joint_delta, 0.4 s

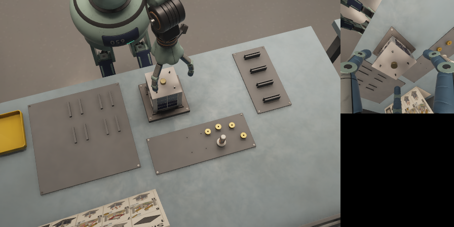R joints -16 5 121 -6 42 10, 374 100 164, 8 -1 -100, 98 18 7, 125, tips 0 -70 147, 61 35 147, -61 35 147. Torso joints 280. Base. Camera 934 -64 1136, -39 12 -91, 29 96 0

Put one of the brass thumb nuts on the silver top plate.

R444641294511586117472t500509500i484491499m515491500 B500500500
